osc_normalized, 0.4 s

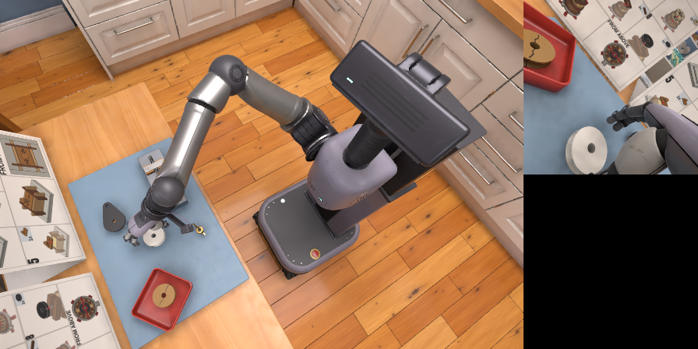R 584 -111 852, 0 -1 -100, 100 1 0, 72, tips 13 -3 104, 20 81 105, 6 82 105, -8 34 55. Base. Camera 442 142 1640, -23 -31 -92, -87 49 6

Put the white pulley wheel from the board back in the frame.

[0.005, 0.003, -0.100, 0.000, 0.000, 0.000, -0.53, 0.000, 0.034, 0.000, 0.000, -0.034, 0.000, 0.001, -0.021, 0.000, 0.000, 0.000, 0.000, 0.000, 0.000, 0.000]
